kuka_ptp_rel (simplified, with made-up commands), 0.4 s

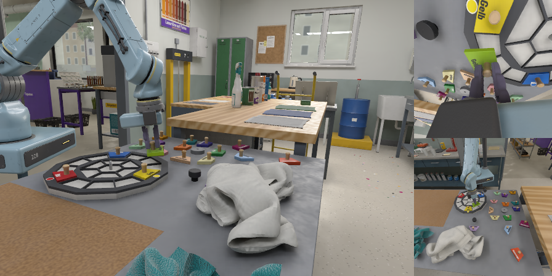R joints 0 42 -22 103 21 41 29, 581 -132 85, 12 3 -99, -98 -15 -12, 14. Torso joints 530. Base. Camera 734 -825 268, -2 97 -23, 100 3 3

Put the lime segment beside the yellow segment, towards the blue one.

PTP_REL {A1 0.70, A2 2.57, A3 0.75, A4 0.33, A5 3.21, A6 -3.13, A7 1.27}
GRIP(10.1)
